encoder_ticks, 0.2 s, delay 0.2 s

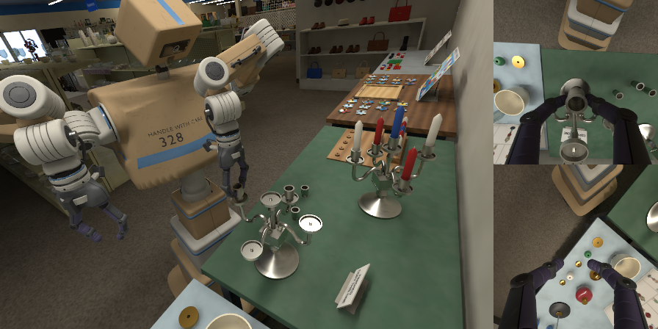R joints 146 51 -122 133 -77 31 115, 288 -326 261, 0 0 -100, 62 78 1, 36, tips 0 -27 146, 0 26 146. L joints 124 -11 -105 86 -70 33 120, 343 -5 231, 0 0 -100, -37 93 0, 23, tips 0 21 145, 0 -18 145. Torso joints 481. Base. Camera 799 -281 637, -70 49 -53, 63 77 -12
3707,2632,656,3564,1169,2403,3352,36,0,-27,146,0,26,146,3454,1919,848,3021,1251,2418,3411,23,0,21,145,0,-18,145,481,0,0,2048

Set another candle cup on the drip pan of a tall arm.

3707,2631,656,3563,1169,2403,3352,36,0,-27,146,0,27,146,3449,1919,847,3022,1252,2414,3412,8,0,5,139,0,3,136,481,0,0,2048
